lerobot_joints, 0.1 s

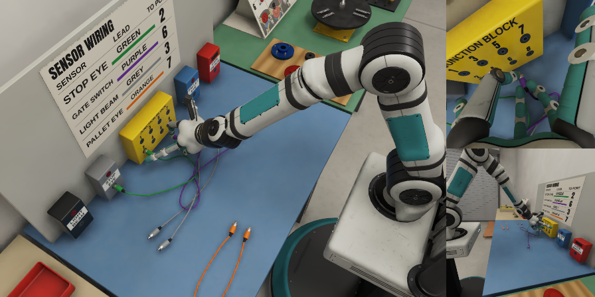R joints -17 21 120 73 -19 112, 676 108 60, 74 -10 -67, -67 -15 -73, 19, tips 0 -16 147, 113 -37 129, 12 14 148, -12 14 148, -113 -37 129. Torso joints 552. Base. Camera 207 618 958, 30 -49 -82, -86 -51 -1
{"j1.pos": -17.1, "j2.pos": 20.7, "j3.pos": 119.6, "j4.pos": 72.8, "j5.pos": -19.3, "j6.pos": 111.7, "grip.pos": 12, "thumb_x.pos": 0.0, "thumb_y.pos": -15.8, "thumb_z.pos": 146.7, "index_x.pos": 112.6, "index_y.pos": -36.5, "index_z.pos": 129.2, "middle_x.pos": 11.8, "middle_y.pos": 14.2, "middle_z.pos": 147.5, "ring_x.pos": -11.9, "ring_y.pos": 14.3, "ring_z.pos": 147.5, "little_x.pos": -112.6, "little_y.pos": -36.9, "little_z.pos": 129.0, "t1.pos": 551.6, "forward.pos": 0.0, "left.pos": 0.0, "turn_left.pos": 0.0}

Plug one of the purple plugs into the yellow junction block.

{"j1.pos": -17.8, "j2.pos": 21.9, "j3.pos": 117.7, "j4.pos": 77.7, "j5.pos": -20.6, "j6.pos": 106.6, "grip.pos": 3, "thumb_x.pos": 0.0, "thumb_y.pos": -15.9, "thumb_z.pos": 146.7, "index_x.pos": 113.1, "index_y.pos": -36.8, "index_z.pos": 128.5, "middle_x.pos": -5.1, "middle_y.pos": 10.4, "middle_z.pos": 140.6, "ring_x.pos": 3.7, "ring_y.pos": 10.4, "ring_z.pos": 141.0, "little_x.pos": -112.2, "little_y.pos": -36.7, "little_z.pos": 129.3, "t1.pos": 551.6, "forward.pos": 0.0, "left.pos": 0.0, "turn_left.pos": 0.0}
